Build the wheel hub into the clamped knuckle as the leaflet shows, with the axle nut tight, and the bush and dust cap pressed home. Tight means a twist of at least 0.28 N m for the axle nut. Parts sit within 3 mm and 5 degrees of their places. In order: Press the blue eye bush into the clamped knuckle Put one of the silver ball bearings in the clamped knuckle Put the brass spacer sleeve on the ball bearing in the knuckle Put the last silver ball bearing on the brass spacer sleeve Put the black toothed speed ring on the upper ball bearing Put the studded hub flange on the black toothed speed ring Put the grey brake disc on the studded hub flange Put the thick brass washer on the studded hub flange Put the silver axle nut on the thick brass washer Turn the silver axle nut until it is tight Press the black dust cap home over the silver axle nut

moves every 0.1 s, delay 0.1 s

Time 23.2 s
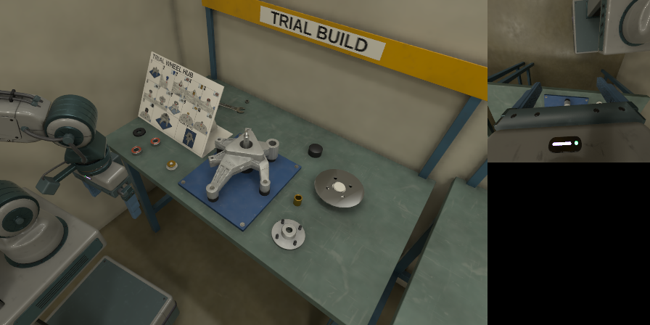C547 R432638346500600500413500548110e346564330

hold
R500498500
R500492500e500492500
R500484500e500484500
R500477500e500478500
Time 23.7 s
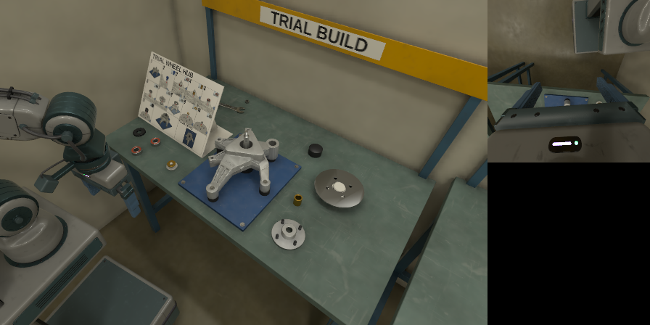C547 R432634346500600500413500548110e346561330

R500473500e499478499
R500473500e499478499
R500476500e500478500
R500479500e500478501
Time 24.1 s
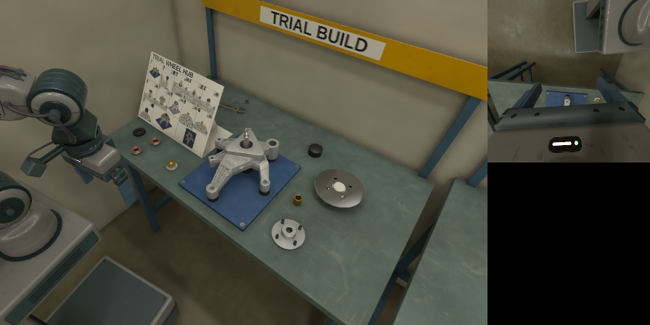C547 R432623346500600500413500548110e346552330

R500480500e500478501
R500479500e500478500
R500478500e500478500
R500478500e500478500
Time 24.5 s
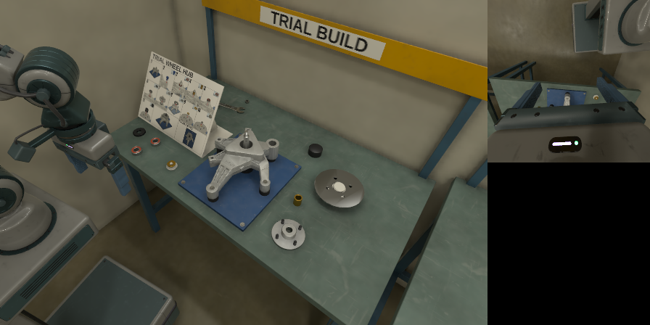C547 R432615346500600500413500548110e346543330

R500480500e500478500
R500485500e501478501
Re501486501
hold
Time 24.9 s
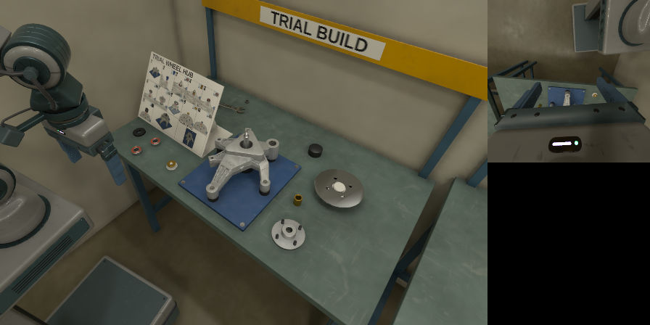C547 R432609346500600500413500548110e346535330

R500500500
hold
hold
R499499513498494498460
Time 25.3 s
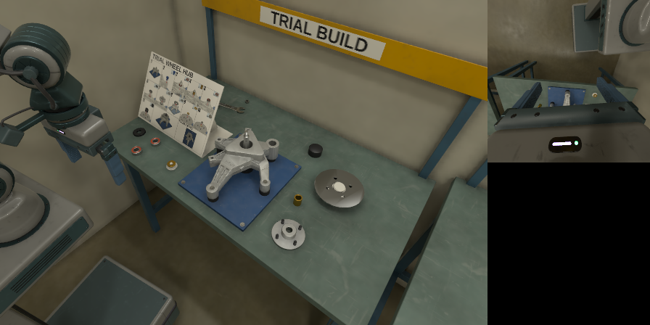C547 R432609346500600500413500548110e346535330

R499499527497488496460
R498499542495481494463
R497498551494477492500
R497498556493474491500
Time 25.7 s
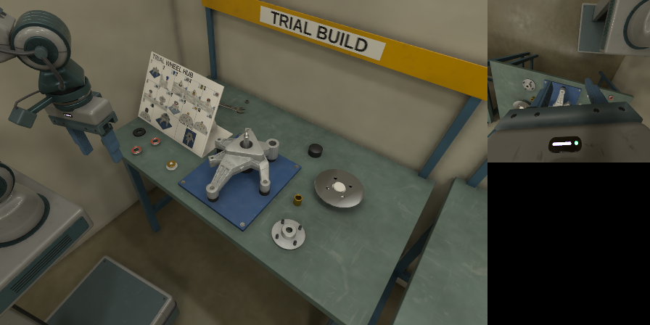C547 R431609361509599495404510526064e346535330

R497498558493474491500
R498498559493474491500
R498498559494474491500
R497498559494473491500
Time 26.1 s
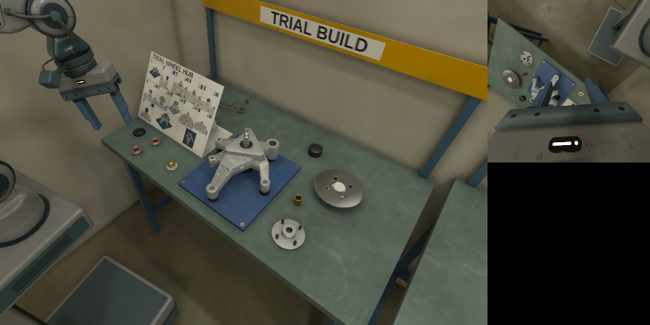C547 R430608385524597490403523488064e350534334

R497498559493473491500
R498498560493473491500
R498498560493474491500
R497497560494474492500
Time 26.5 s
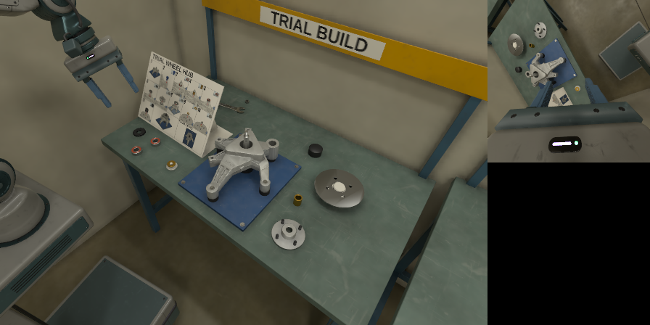C547 R429607410539592492418531451064e355532345

R497497560494474492500
R497497561493473491500
R496498561493473491500
R496498561494474491500
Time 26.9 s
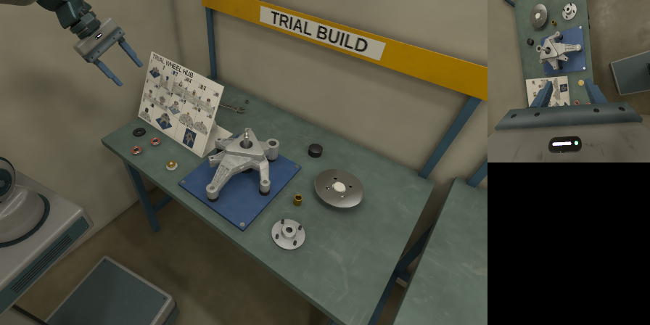C547 R428606438552585502450532419064e358531359

R497498561494474491500
R496497561493473491500
R496497562493473491500
R496497562494474491500
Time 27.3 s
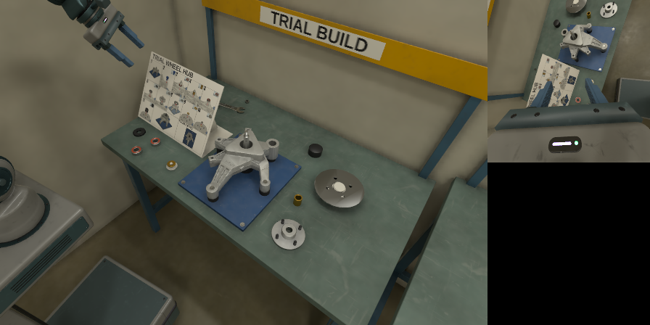C547 R426605460559580513483528406064e359533374

R496498561494474491500
R495497561494473491500
R495497561494473491500
R496497562493474491500
